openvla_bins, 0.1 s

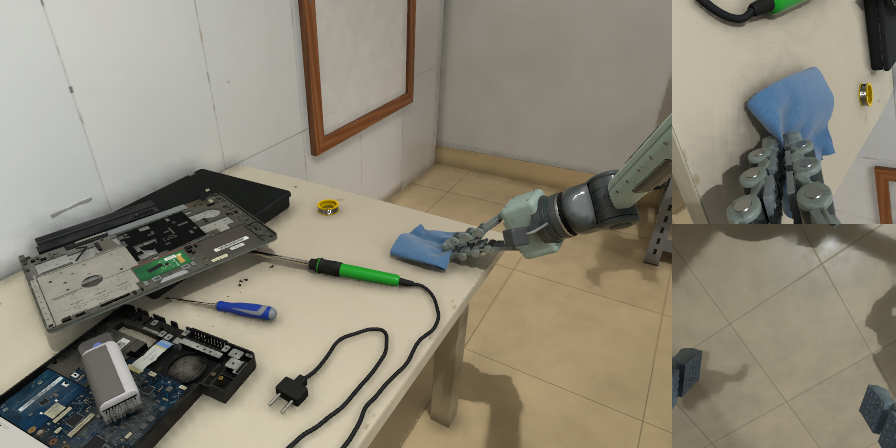R 700 -212 837, 5 86 50, -98 13 -12, 116. L 196 39 786, -64 28 71, -51 -85 -12, 3. Camera 465, -5 -86 -50

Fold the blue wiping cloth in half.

128 128 128 128 128 128 255 129 128 127 128 128 128 44
